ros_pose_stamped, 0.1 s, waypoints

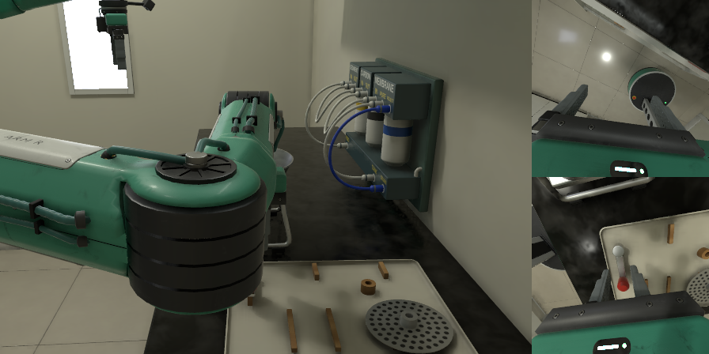R 523 -193 92, 0 0 -100, 95 -31 0, 34. L 407 475 312, 0 0 -100, 0 -100 0, 110. Base. Camera 291 -846 453, 35 87 -34, 93 -37 0
right_pose: {position: {x: 0.5226, y: -0.1927, z: 0.0921}, orientation: {x: 0.810, y: 0.586, z: -0.002, w: 0.000}}
right_gripper: {position: 0.0344}
left_pose: {position: {x: 0.4069, y: 0.4750, z: 0.3120}, orientation: {x: 1.000, y: 0.000, z: -0.001, w: 0.001}}
left_gripper: {position: 0.1100}
base: {forward: 0.0000, left: 0.0000, turn_left: 0.000}

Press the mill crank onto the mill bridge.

right_pose: {position: {x: 0.5215, y: -0.1935, z: 0.0587}, orientation: {x: 0.807, y: 0.590, z: -0.001, w: -0.003}}
left_pose: {position: {x: 0.4071, y: 0.4755, z: 0.3117}, orientation: {x: 1.000, y: 0.000, z: 0.000, w: 0.000}}
